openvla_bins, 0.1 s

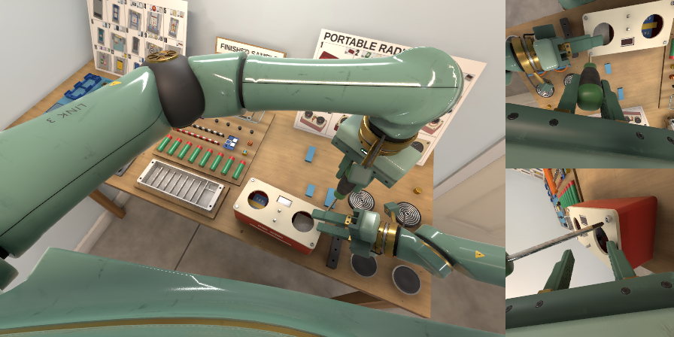R 155 121 553, -81 -13 58, 37 65 67, 49. L 182 20 446, 0 52 85, -65 -65 40, 29. Base. Camera 638, 0 -53 -85

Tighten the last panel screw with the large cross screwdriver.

128 128 128 128 128 128 117 128 128 129 128 106 94 45 128 128 128
